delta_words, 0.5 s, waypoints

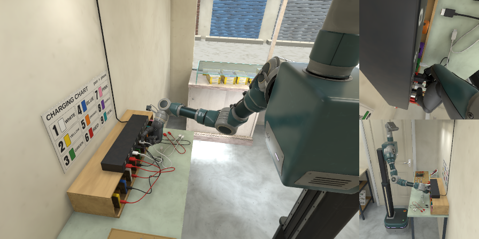R -161 600 722, -56 6 -82, 11 99 -1, 0, tips 15 37 106, 19 55 109, 7 45 62, -10 43 56, -22 42 51. Base. Camera 731, 2 54 84, 100 -3 0

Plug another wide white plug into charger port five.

R left 6 up 2 away 2 tipaway 0t506520487i505480485m500500500r500499500l500500500 B500500500
